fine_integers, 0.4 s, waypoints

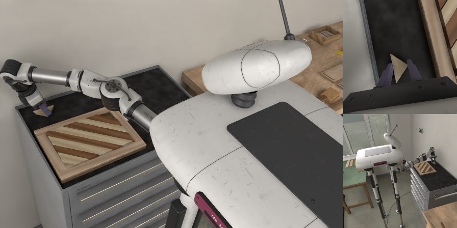R 858 238 26, 1 -40 -92, -100 0 0, 39. Base. Camera -195 521 978, 56 -49 -67, -57 -81 12
85805,23821,2638,19974,-19948,4235,3881,0,0,0

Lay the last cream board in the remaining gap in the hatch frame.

85810,23807,5288,19980,-19956,4229,108,-2,-3,0
